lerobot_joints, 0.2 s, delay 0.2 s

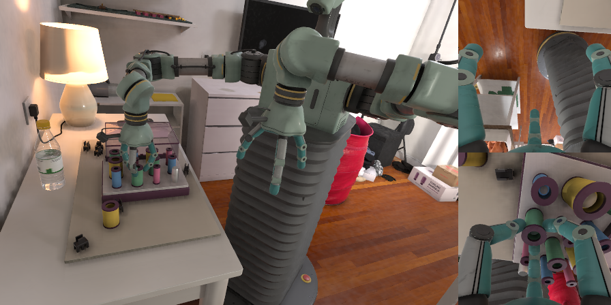R joints 80 53 -84 102 -131 107 -23, 488 -302 106, 0 0 -100, -79 -62 0, 28, tips 0 -22 146, 18 11 145, -20 11 146. L joints 106 28 -90 108 -112 113 -47, 442 93 269, 0 0 -100, 0 -100 0, 142, tips 0 82 147, 71 -41 147, -71 -41 147. Torso joints 330. Base. Camera 950 280 553, -77 -46 -45, -56 81 14
{"right_j1.pos": 79.8, "right_j2.pos": 53.2, "right_j3.pos": -84.5, "right_j4.pos": 102.3, "right_j5.pos": -130.7, "right_j6.pos": 107.4, "right_j7.pos": -23.5, "right_grip.pos": 20, "right_thumb_x.pos": 0.0, "right_thumb_y.pos": -22.5, "right_thumb_z.pos": 145.6, "right_index_x.pos": 18.3, "right_index_y.pos": 10.5, "right_index_z.pos": 145.3, "right_middle_x.pos": -19.7, "right_middle_y.pos": 11.0, "right_middle_z.pos": 145.5, "left_j1.pos": 105.9, "left_j2.pos": 28.1, "left_j3.pos": -90.1, "left_j4.pos": 108.3, "left_j5.pos": -111.7, "left_j6.pos": 113.2, "left_j7.pos": -46.6, "left_grip.pos": 100, "left_thumb_x.pos": 0.0, "left_thumb_y.pos": 82.0, "left_thumb_z.pos": 146.6, "left_index_x.pos": 71.1, "left_index_y.pos": -41.0, "left_index_z.pos": 146.5, "left_middle_x.pos": -71.1, "left_middle_y.pos": -41.0, "left_middle_z.pos": 146.5, "t1.pos": 330.1, "forward.pos": 0.0, "left.pos": 0.0, "turn_left.pos": 0.0}

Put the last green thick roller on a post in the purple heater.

{"right_j1.pos": 80.0, "right_j2.pos": 53.4, "right_j3.pos": -84.4, "right_j4.pos": 102.6, "right_j5.pos": -130.6, "right_j6.pos": 107.6, "right_j7.pos": -23.4, "right_grip.pos": 22, "right_thumb_x.pos": 0.0, "right_thumb_y.pos": -25.0, "right_thumb_z.pos": 145.9, "right_index_x.pos": 20.4, "right_index_y.pos": 11.6, "right_index_z.pos": 145.5, "right_middle_x.pos": -21.4, "right_middle_y.pos": 12.2, "right_middle_z.pos": 145.7, "left_j1.pos": 105.9, "left_j2.pos": 28.1, "left_j3.pos": -90.2, "left_j4.pos": 108.2, "left_j5.pos": -111.7, "left_j6.pos": 113.2, "left_j7.pos": -46.7, "left_grip.pos": 100, "left_thumb_x.pos": 0.0, "left_thumb_y.pos": 82.0, "left_thumb_z.pos": 146.6, "left_index_x.pos": 71.1, "left_index_y.pos": -41.0, "left_index_z.pos": 146.5, "left_middle_x.pos": -71.1, "left_middle_y.pos": -41.0, "left_middle_z.pos": 146.5, "t1.pos": 330.0, "forward.pos": 0.0, "left.pos": 0.0, "turn_left.pos": 0.0}
